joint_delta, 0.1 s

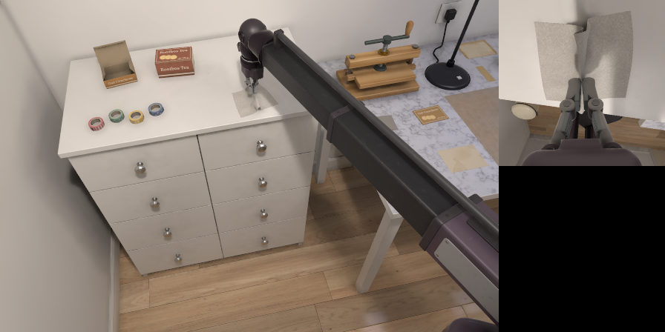R joints -63 267 267 3 -90 6, 500 909 990, -4 3 -100, 84 -54 -5, 2. Torso joints 685. Camera -266 364 1794, 50 38 -78, 55 -83 -5

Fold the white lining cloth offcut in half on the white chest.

R516498498583505480499
